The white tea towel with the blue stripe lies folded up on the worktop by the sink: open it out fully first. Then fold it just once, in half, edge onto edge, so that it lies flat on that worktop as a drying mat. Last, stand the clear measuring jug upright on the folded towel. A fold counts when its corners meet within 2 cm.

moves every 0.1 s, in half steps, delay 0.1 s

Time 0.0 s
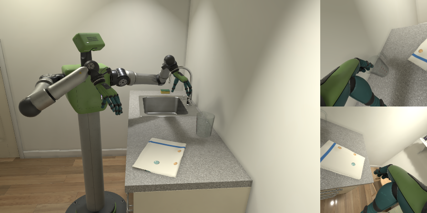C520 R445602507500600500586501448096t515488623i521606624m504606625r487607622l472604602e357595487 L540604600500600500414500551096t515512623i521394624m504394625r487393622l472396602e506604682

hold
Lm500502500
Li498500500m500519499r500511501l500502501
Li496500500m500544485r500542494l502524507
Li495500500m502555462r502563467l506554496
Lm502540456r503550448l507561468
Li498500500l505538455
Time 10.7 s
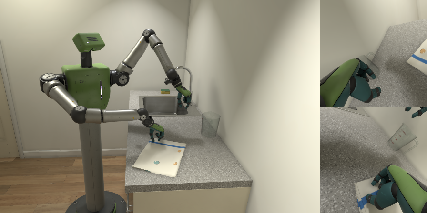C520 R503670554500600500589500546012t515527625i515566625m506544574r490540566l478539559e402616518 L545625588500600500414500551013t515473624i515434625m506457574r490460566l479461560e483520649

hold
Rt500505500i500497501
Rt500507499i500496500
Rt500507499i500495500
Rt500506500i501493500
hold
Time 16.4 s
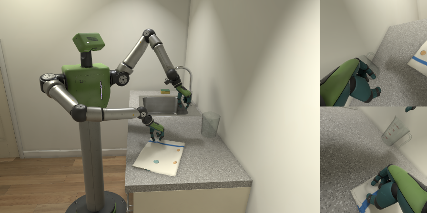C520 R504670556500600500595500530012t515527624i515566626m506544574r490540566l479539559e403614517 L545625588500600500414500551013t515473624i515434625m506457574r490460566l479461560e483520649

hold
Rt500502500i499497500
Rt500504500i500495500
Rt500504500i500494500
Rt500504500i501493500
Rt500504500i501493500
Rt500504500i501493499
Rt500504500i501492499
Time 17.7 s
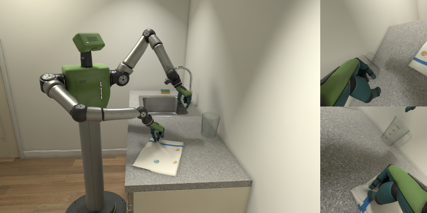C520 R504669555500600500595500530000t515536625i517552626m506544574r490540566l479539559e403614517 L545625588500600500414500551013t515473624i515434625m506457574r490460566l479461560e483520649

hold
Rt501512496i502490496m500500498r500500499l500500499
Rt502517494i503484494m500500497r500500497l501500497
Rt502518493i503483493m500500497
Rm500500497r500500497l501501497
Rm500500497r500500497l501501498
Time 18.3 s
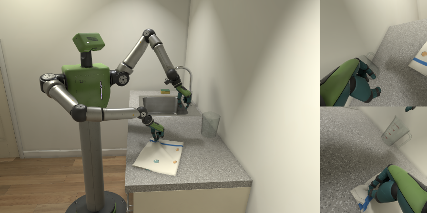C520 R504670555500600500595500530000t514539625i518551626m506544571r490540563l479539557e403614517 L545625588500600500414500551013t515473624i515434625m506457574r490460566l479461560e483520649

Rm500500497l501501498
Rm500500497r500500497l500500498
Rm500500497l500500498
Rm500500497r500501497l500500498
Rm500500497l500501498
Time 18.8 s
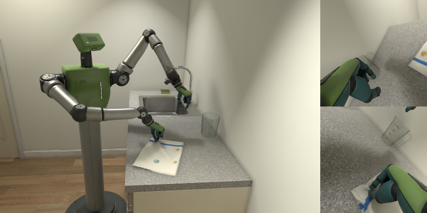C520 R504670556500600500595500530000t514539625i517551626m506544566r490540559l479540553e403614517 L545625588500600500414500551013t515473624i515434625m506457574r490460566l479461560e483520649

Rm500500497
Rm500501498r500501499
R502494495l500501499
R503486492r499501499
R504480491r499501499
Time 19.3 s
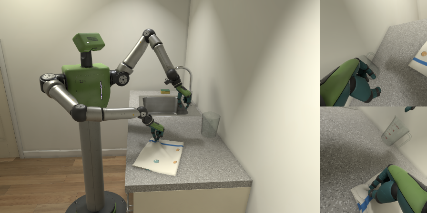C520 R505668555500600500595500530000t514539625i517551626m506545563r490542557l478542551e403613517 L545625588500600500414500551013t515473624i515434625m506457574r490460566l479461560e483520649

R503478492
R503480492r500501499
R503482492
R502488495
hold
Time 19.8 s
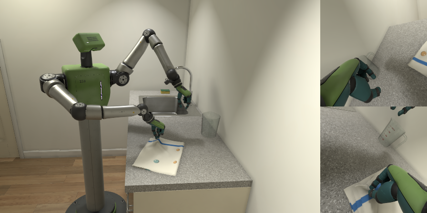C520 R505663553500600500595500530000t514539625i517551626m506545563r490543556l478542551e403611516 L545625588500600500414500551013t515473624i515434625m506457574r490460566l479461560e483520649

hold
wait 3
R511482483503500494500
R523464466504500487500
R525460458505502484500
R527466457505502484500e493494490
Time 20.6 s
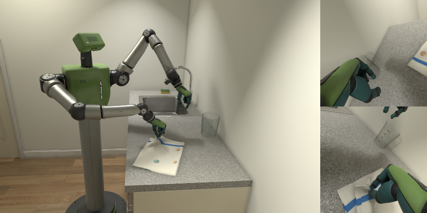C520 R509658548506600502595493530000t514539625i517551626m506545563r490543556l478542551e402610515 L545625588500600500414500551013t515473624i515434625m506457574r490460566l479461560e483520649

R529478451504502482500e494494492
R532486445506502481500e496492493
R532494445506502481500e497504499
R533502447504502482500e501518506
R529514451505502484500e504520512
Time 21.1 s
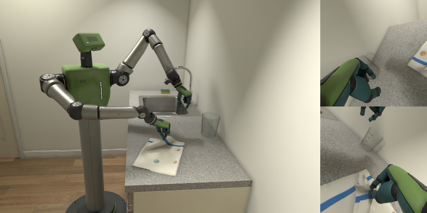C520 R517654535523597507593476528000t514539625i517551625m506545563r490543556l478542551e401611514 L545625588500600500414500551013t515473624i515434625m506457574r490460566l479461560e483520649

R527522452505502484500e508520516
R524532456503502485500e512526523
R525538460503502487500e517524529
R524542463503502487500e524518537
R520538465501502488500
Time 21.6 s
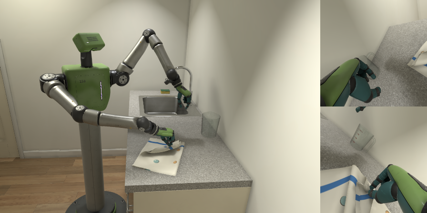C520 R524660524534593510590464525000t514539625i517551625m506545563r490543556l478542551e404615519 L545625588500600500414500551013t515473624i515434625m506457574r490460566l479461560e483520649

R511524478501500493500
hold
R502502499
hold
hold
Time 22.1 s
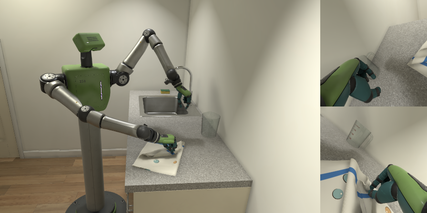C520 R527665519539591511588459525000t514539625i517551625m506545563r490543556l478542551e408618526 L545625588500600500414500551013t515473624i515434625m506457574r490460566l479461560e483520649

hold
Ri503485494
Rt502509496i501493497m500500502r500499502l500499501
Rt501496499i498507500m500499507r500498507l501498505
Rt500487500i496517500m500500508r500498506l501498507
Rt502485501i497519500m500500506l501499506
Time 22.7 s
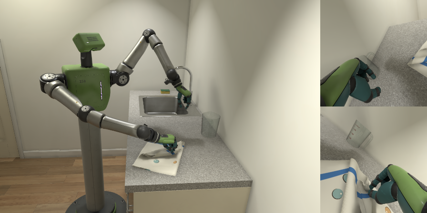C520 R527665519539591511588459525000t514537624i517554625m506544568r490541560l479540554e408618526 L545625588500600500414500551013t515473624i515434625m506457574r490460566l479461560e483520649

Ri498513500m500500505r500500502
Rt500496500r500500502l500500502
Rr500500502
Rr500500502
Rr500500502l500500501
R498498496500502500500
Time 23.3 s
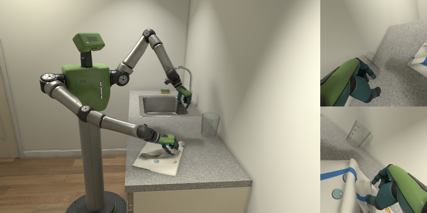C520 R527665519539591511588459525017t515525624i515570625m506544574r490540565l479539559e408618526 L545625588500600500414500551013t515473624i515434625m506457574r490460566l479461560e483520649

R488486486499506503500i500499500
R476474472498510505500
R469470466497512508500
R466468468498510510500t500503500i500497500
R454464476499508512500t500504499i500497499e457448439
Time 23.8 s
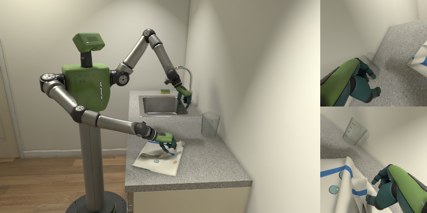C520 R522660513536593507591464519017t515525624i515569625m506544574r490540566l478539560e400613514 L545625588500600500414500551013t515473624i515434625m506457574r490460566l479461560e483520649

R439458482497506513500t501509498i501492498m500500498r500500498l501500498e445434434
R424454488498504514500t500501500i500499500m500499500r500499500l501500500e439426435
R418452493499504516500t500505499i500495499m500500499r500500499l500500499
R414452495498502519500t500508498i501492498m500500497r500500497l500500497
R412454496498502519500t499497501i499502501m500500501r500500501l500500501
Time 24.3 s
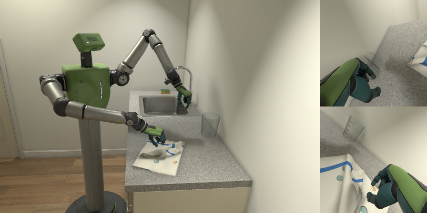C520 R506650509526597503596474514008t516530624i516564625m506543573r490540565l479539559e387597500 L545625588500600500414500551013t515473624i515434625m506457574r490460566l479461560e483520649

R410458499498502517500m500500502
R410464504499500516500r500500502l500500502e434444473
R407472508499500516500r500500501
R404478511500500513500
R404482516499500512500
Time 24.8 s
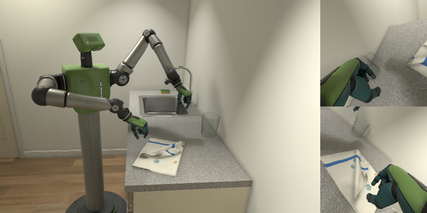C520 R478639510510599501599490513012t514528625i515566626m506544574r490540566l479539560e365579490 L545625588500600500414500551013t515473624i515434625m506457574r490460566l479461560e483520649

R404484516499498512500e428466488
R403486517499498512500
R409486516499498512500
R444492509
R483496502
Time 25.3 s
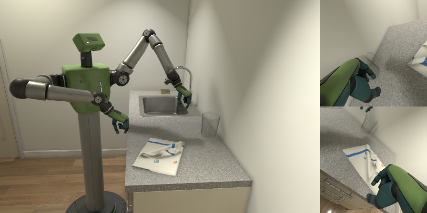C520 R454636513502600500599498513012t514527625i515566626m506544574r490540566l479539560e349573488 L545625588500600500414500551013t515473624i515434625m506457574r490460566l479461560e483520649

hold
hold
hold
L501500502
L505500504
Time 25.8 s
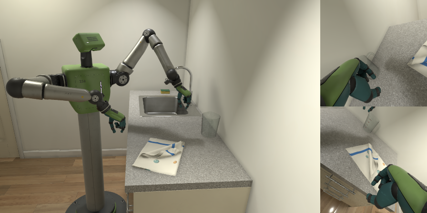C520 R452635514500600500599500513012t514527625i515566626m506544574r490540566l479539560e347573488 L545625588500600500414500551013t515473624i515434625m506457574r490460566l479461560e483520649

L510498506497502499500e508512525
L514500509e514522540
L518502513497504499500e519530549
L521504514497506499500e521536554
L522508516496506500500e524546560
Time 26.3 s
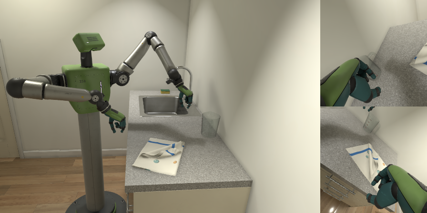C520 R452635514500600500599500514012t514527625i515566626m506544574r490540566l479539560e347573488 L549626590501600498416502553013t515473624i515434625m506457574r490460566l479461560e487526659

L521514514496508500500e529558564
L521520510496510500500e531568565
L518524504496512502500e534578561
L516530496496516502500e536590556
L511536486496520502500e538598548
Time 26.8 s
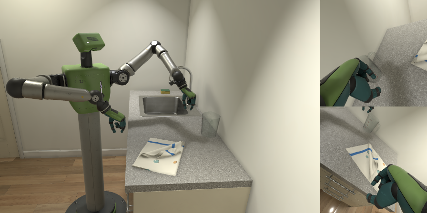C520 R452635514500600500599499514012t514527625i515566626m506544574r490540566l479539560e347573488 L554631592499600494422503562013t515473624i515434625m506457574r490460566l479461560e496545676

L505540475495522503500e539606536
L500538462495526503500e539610523
L491538448494530501500e538612508
L484536434495532498500e539612493
L478532423495534498500e537608476
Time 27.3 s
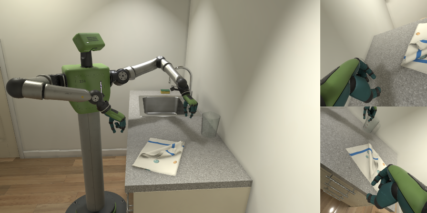C520 R452635514500600500599500514012t514527625i515566626m506544574r490540566l479539560e347573488 L553641580496599489440506580013t515473624i515434625m506457574r490460566l479461560e507575680

L475524416495538498500e535600464
L467516411494538497500
L463508407493538495500
L459502408492538493500e525570440
L459494413494536492500e522552437
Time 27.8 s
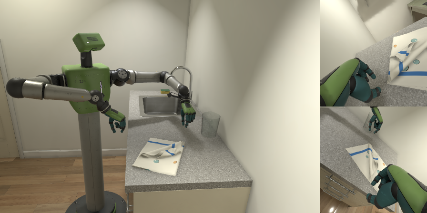C520 R452635514500600500599500514012t514527625i515566626m506544574r490540566l479539560e347573488 L545645558495599485469512594013t515473624i515434625m506457574r490460566l479461560e514596670

R498500501 L458488418493534490500e519542436
L461488428494532492500e513536442
L463488438494526492500e511528447
L469488449495522494500
L475490461497516495500
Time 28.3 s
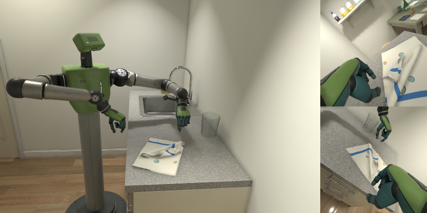C520 R452635514500600500599500514012t514527625i515566626m506544574r490540566l479539560e347573488 L534642537498598480500520598013t515473624i515434625m506457574r490460566l479461560e519608652

L484490474498510496500
L492496488499506498500
hold
hold
L499522494494514501500
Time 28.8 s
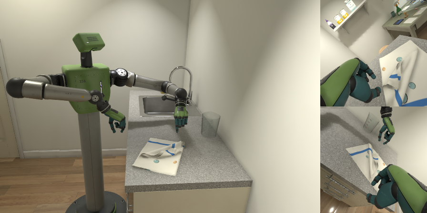C520 R452635514500600500599500514012t514527625i515566626m506544574r490540566l479539560e347573488 L531640533499598480506520598013t515473624i515434625m506457574r490460566l479461560e519610648

L500544487490528503500
L501556484488534504500
L499554485488534504500
L499552485488534504500
L499550485488532504500
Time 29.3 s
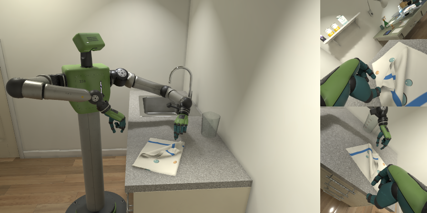C520 R452635514500600500599500514012t514527625i515566626m506544574r490540566l479539560e347573488 L531653529488595471533531589013t515473624i515434625m506457574r490460566l479461560e517620641

L499530489492520502500
hold
L500500500
hold
L500502500t500503500i500497500
L499510498t500506500i500494500
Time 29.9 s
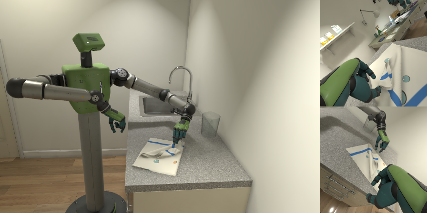C520 R452635514500600500599500514012t514527625i515566626m506544574r490540566l479539560e347573488 L531657528485594469540534585013t515473624i515434625m506457574r490460566l479461560e516623638

L498522496
L497526495e498504496
L497526495
L500524496
L497524495
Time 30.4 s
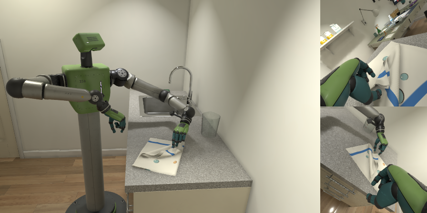C520 R452635514500600500599500514012t514527625i515566626m506544574r490540566l479539560e347573488 L530663527485594469540534585021t515478624i515428625m506457574r490460566l479461560e516625637

L494516489
L493508486
L494502483
L494500485
L495498491
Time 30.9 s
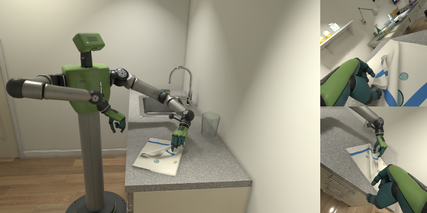C520 R452635514500600500599500514012t514527625i515566626m506544574r490540566l479539560e347573488 L529666523485594469540534585021t515478624i515428625m506457574r490460566l479461560e515627634

L498498496
hold
hold
L498502496
L496502493t500497500i500502500
Lt500495500i500504500
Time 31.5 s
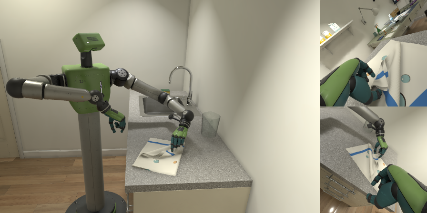C520 R452635514500600500599500514012t514527625i515566626m506544574r490540566l479539560e347573488 L528666522485594469540534585021t515478624i515428625m506457574r490460566l479461560e515627633

Lt500495500i500504500
Lt500496500i500504500
Lt500496500i500504500
Li500504500
Lt500497500i500504500
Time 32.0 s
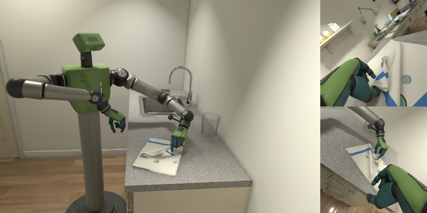C520 R452635514500600500599500514012t514527625i515566626m506544574r490540566l479539560e347573488 L528666522485594469540534585011t515472624i515434625m507457574r490460566l479461560e515627632

Lt500497500i500504500
Lt500496500i500504500
Li500505500
Lt500496500i500505500
Lt500496500i501505500
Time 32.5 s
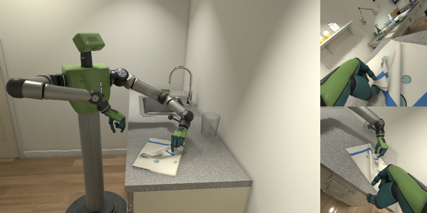C520 R452635514500600500599500514012t514527625i515566626m506544574r490540566l479539560e347573488 L528666522485594469540534585004t515467624i515439625m507457574r490460566l479461560e515627632

Lt500496500i501505500
Lt500496500i501505500
Lt500496500i501505500
Lt500496500i501505499
Lt500495500i501506499
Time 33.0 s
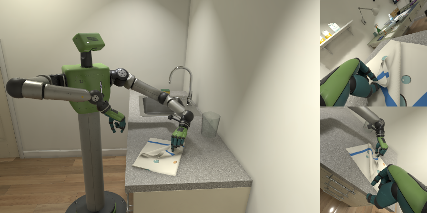C520 R452635514500600500599500514012t514527625i515566626m506544574r490540566l479539560e347573488 L528666522485594469540534585000t515462625i517446626m506457574r490460566l479461560e515627633

Lt500494500
Lt500493499i500506498
Lt500494498i500506498
Lt501490496i501511496m500500498r500500498l500500499
Lt502486495i503515495m500500497r500500497l500500497
Lt502485495i503515495m500500497l501500497
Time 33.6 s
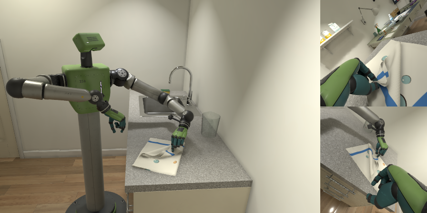C520 R452635514500600500599500514012t514527625i515566626m506544574r490540566l479539560e347573488 L528666522485594469540534585000t515461625i516446626m506457573r490460565l479461559e515627633

Lm500500497r500500497
L500498500m500500497r500500497l501499497
L501488497i501514495m500500497
L504476495m500500497r500500497l500500498
L506470495m500500497r500500497l500500498
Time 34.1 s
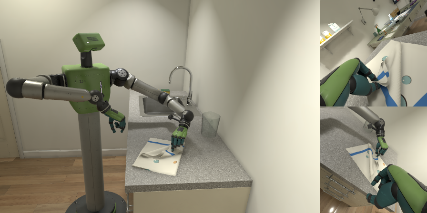C520 R452635514500600500599500514012t514527625i515566626m506544574r490540566l479539560e347573488 L528665521485594469540534585000t516462626i518448626m506457569r491460561l479460555e515627632

L506468495m500500497l500500498
L506468495m500500497r499499498l500499498
L504472495m500499498
L504482498m500499498r500499499l500499499
Lr500499499l500499499
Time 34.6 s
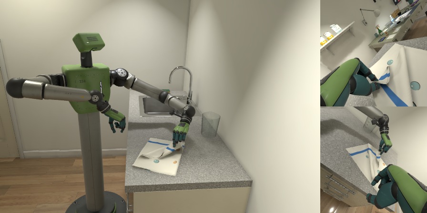C520 R452635514500600500599500514012t514527625i515566626m506544574r490540566l479539560e347573488 L529656520485594469540534585000t516462626i518448626m507456564r490459557l479460552e516624631

L500500500m500499499
Lr500499499l500499499
Lr500499499
hold
Lr499499500
hold
L502498499502494499500
L512490496506474499500
L520482494511454499500e512468528
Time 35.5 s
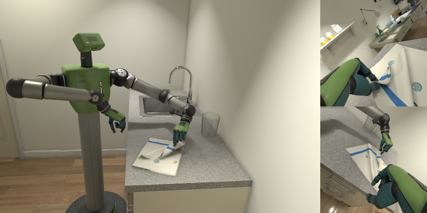C520 R452635514500600500599500514012t514527625i515566626m506544574r490540566l479539560e347573488 L530656520487594470537533587000t516462626i518448626m506455563r490457556l478458551e517623632

L521480493511446499500
L523478493511444499500
L522480491511446499500
L522484491511446499500
L522488491512446501500
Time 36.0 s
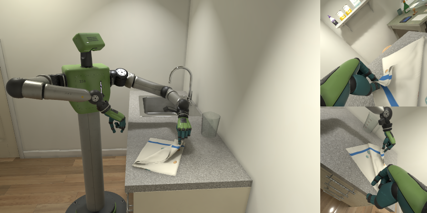C520 R452635514500600500599500514012t514527625i515566626m506544574r490540566l479539560e347573488 L537651518501597477491523597000t516462626i518448626m506455563r490457556l478458551e519615635

L526492489512444501500
L528498490511444503500
L530502489508444507500
L530508489508444507500
L530512489508446507500
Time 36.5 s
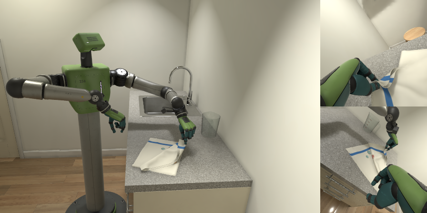C520 R452635514500600500599500514012t514527625i515566626m506544574r490540566l479539560e347573488 L543650516505599488448513584000t515462626i518448626m506455563r490457556l478458551e519615627

L530514489508446507500
L530516489508446507500e490500438
L530522489508446507500e487498435
L530522489508448507500
L530526489505452506500
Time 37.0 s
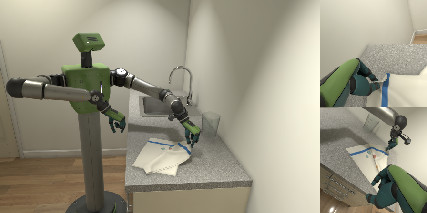C520 R452635514500600500599500514012t514527625i515566626m506544574r490540566l479539560e347573488 L552654513502600497413503549000t515462626i518448626m506455563r490457556l478458551e517616612

L530532489505456504500
L528536490503460505500
L528536488502462504500
L529538487502460504500
L526534489500464504500
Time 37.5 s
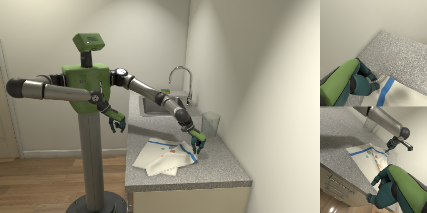C520 R452635514500600500599500514012t514527625i515566626m506544574r490540566l479539560e347573488 L560662510497600500401497510000t515462626i518448626m506455563r490457556l478458551e510617595

L515520494
L504506500500494500500
L500500500
hold
hold
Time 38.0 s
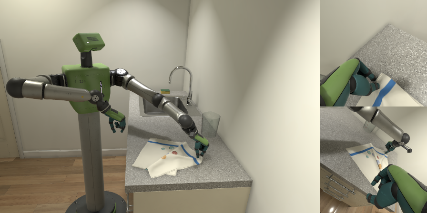C520 R452635514500600500599500514012t514527625i515566626m506544574r490540566l479539560e347573488 L563667509494600500400494493000t515462626i518448626m506455563r490457556l478458551e506616586

hold
Lt501488495i501510496m500501501r500500501l500501501
Lt500499498i499498499m500501505r500501504l500501503
Lt500509499i497487500m500501510r501502508l500501505
Lt500510499i497480501r500501505l501501505
Lt500511500i498483499m500500506
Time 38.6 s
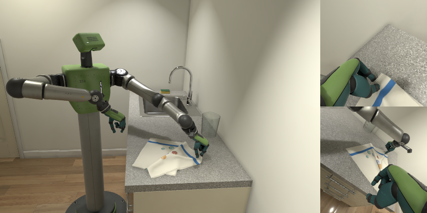C520 R452635514500600500599500514012t514527625i515566626m506544574r490540566l479539560e347573488 L563667509494600500400494493000t515464624i517446626m507456568r490459560l478459554e506616586

Lt500505500i500494499r500500502l500500502
Ll500500502
Li500502500r500500502
Lr500500502
Lr500501501
Lr500501501l501501501
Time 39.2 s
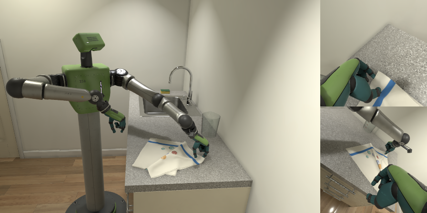C520 R452635514500600500599500514012t514527625i515566626m506544574r490540566l479539560e347573488 L563667509494600500400494493014t515474624i515433626m507456574r490460566l478460559e506616586

R501500502
R522508516500498500500 L504498498501502497500
R549518538500492500500 L508494498500504496500
R568526553500488500500e583508513 L510492497499504494500
R570526554500488500500 L510492497501504493500t500499500i500501500
R569526555500488500500 L505490497502506495500
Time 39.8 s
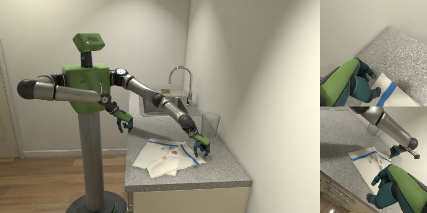C520 R464640523500600500598500521012t514527625i515566626m506544574r490540566l479539560e363575490 L565666508499600500400499496014t515474624i515433626m507456574r490460566l479461559e506616587

R567528555500486500500 L504488498501508497500
R567530560499486498500e580522528 L503484501499510498500
R566532558499486498500e577522532 L503482501500510500500
R563532557500486500500e575528536 L500484500500510500500
R563532557500486500500 L499484498500512500500
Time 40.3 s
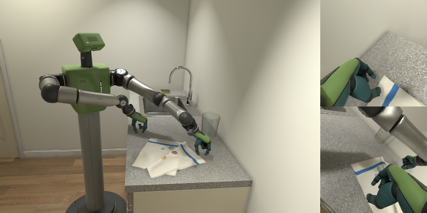C520 R483648539499600500594501534012t514527625i515566626m506544574r490540566l479539560e384582498 L566661508500600500400500505013t515473624i515433626m507456574r490460566l479461559e508615589

R559532553499488498500e560550537 L498488501500512500500
R552536548499488498500e549568533 L498490501498510501500
R543538539501490497500e539578532 L496496500500508500500
R537538533501494497500e530578532 L494500501500508500500
R533540530500494500500e527578535 L493504504500508500500
